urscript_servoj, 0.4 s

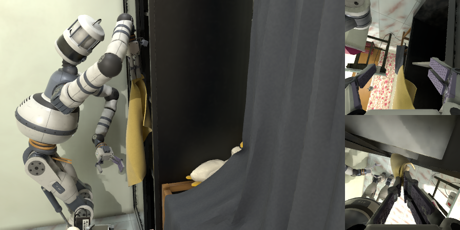R joints 154 40 101 98 -58 -116 -127, 345 -177 1084, 14 0 -99, 25 -97 3, 4. L joints 87 26 26 107 -74 48 -38, 227 12 544, 22 -86 -47, 92 34 -18, 112. Torso joints 378. Camera 113 -1760 1406, 23 92 -31, 97 -25 -1
servoj([2.6795, 0.6978, 1.7545, 1.7089, -1.0046, -2.0210, -2.2124]) # right
rq_move(247) # right
servoj([1.5256, 0.4469, 0.4468, 1.8734, -1.2935, 0.8313, -0.6572]) # left
rq_move(17) # left
set_torso([0.378])

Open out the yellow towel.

servoj([2.6794, 0.6978, 1.7552, 1.7084, -1.0044, -2.0217, -2.2160]) # right
rq_move(255) # right
servoj([1.3705, 0.3140, 0.5123, 1.5325, -1.6108, 1.0316, -0.4069]) # left
rq_move(97) # left
